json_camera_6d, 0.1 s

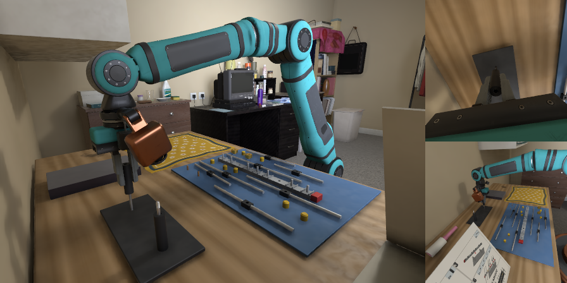R -191 82 505, 3 96 27, 79 -19 59, 18. Base. Camera 303, -3 -96 -27
{"arm": {"position": [-0.191, 0.082, 0.505], "rotation": [-0.618, -0.193, 0.762, 0.786, -0.192, 0.588], "gripper": 0.018}, "base": [0.000, 0.000, 0.000]}

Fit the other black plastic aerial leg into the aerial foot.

{"arm": {"position": [-0.191, 0.090, 0.508], "rotation": [-0.617, -0.197, 0.762, 0.786, -0.190, 0.588], "gripper": 0.000}, "base": [0.000, 0.000, 0.000]}
